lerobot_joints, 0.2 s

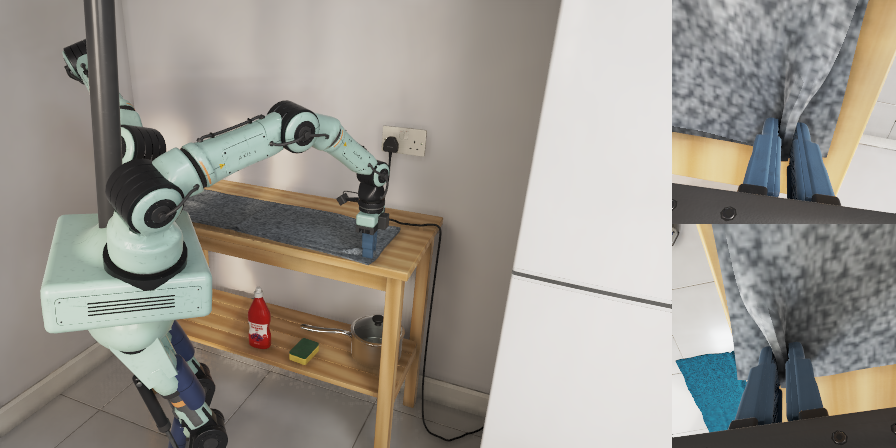R joints -24 70 -14 59 -8 52 67, 523 14 779, 3 3 -100, 70 71 4, 11. L joints -52 -36 -130 107 -43 32 80, -23 602 781, 2 3 -100, -70 -71 -4, 12. Torso joints 335. Camera -43 -1098 1372, 36 85 -38, 93 -38 3
{"right_j1.pos": -23.5, "right_j2.pos": 69.7, "right_j3.pos": -13.8, "right_j4.pos": 59.5, "right_j5.pos": -8.1, "right_j6.pos": 51.8, "right_j7.pos": 67.3, "right_grip.pos": 12, "left_j1.pos": -52.3, "left_j2.pos": -35.8, "left_j3.pos": -129.6, "left_j4.pos": 107.0, "left_j5.pos": -43.4, "left_j6.pos": 32.0, "left_j7.pos": 79.9, "left_grip.pos": 13, "t1.pos": 335.2}

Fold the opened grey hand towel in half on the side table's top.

{"right_j1.pos": -23.5, "right_j2.pos": 69.8, "right_j3.pos": -13.9, "right_j4.pos": 59.4, "right_j5.pos": -8.2, "right_j6.pos": 52.0, "right_j7.pos": 67.4, "right_grip.pos": 6, "left_j1.pos": -52.2, "left_j2.pos": -35.8, "left_j3.pos": -129.6, "left_j4.pos": 107.0, "left_j5.pos": -43.4, "left_j6.pos": 32.0, "left_j7.pos": 79.9, "left_grip.pos": 7, "t1.pos": 335.1}
